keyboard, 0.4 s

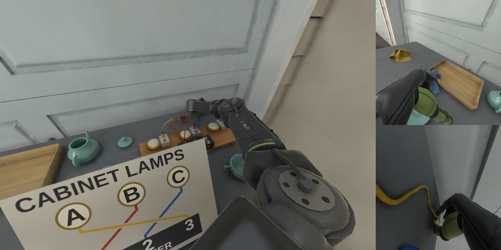R 121 513 766, 70 66 26, -27 -9 96, 11, tips 11 29 124, 15 66 126, 6 43 74, -10 40 66, -21 39 60. L -599 299 10, 14 72 68, 98 -2 -19, 64, tips 15 7 124, 15 -100 125, 6 -43 74, -10 -40 66, -21 -39 59. Base. Head -40 40. Camera 524, 0 64 77, 100 0 0

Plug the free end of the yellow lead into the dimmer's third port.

R> d1 r1 x10 thumb -2 7 0 index 1 -9 -1 L> x1
